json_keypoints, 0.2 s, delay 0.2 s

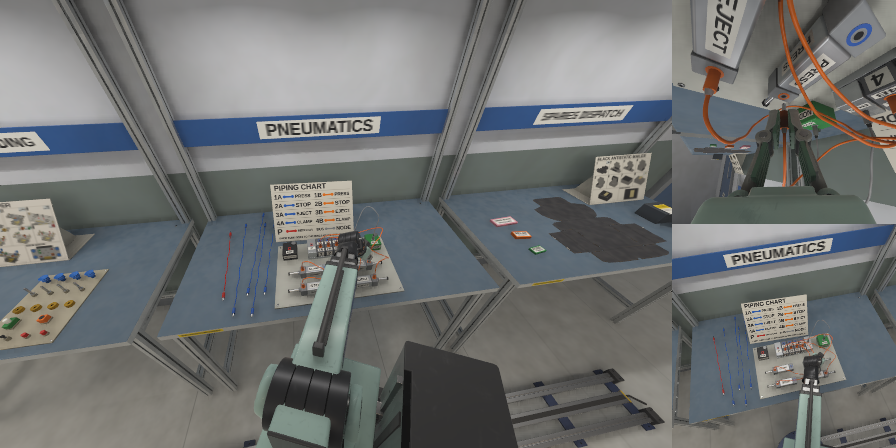R 18 -596 92, -28 -50 -82, 87 -49 0, 10. Base. Camera -23 88 852, 20 -74 -65, -96 -27 0
{"arm": {"points": [51.3, -536.1, 190.4, 4.4, -588.4, 91.9, 30.7, -603.3, 92.0]}, "base": [0.0, 0.0, 0.000]}

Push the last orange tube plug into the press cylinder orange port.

{"arm": {"points": [49.6, -537.6, 181.5, 7.1, -592.4, 83.0, 24.5, -602.3, 83.0]}}
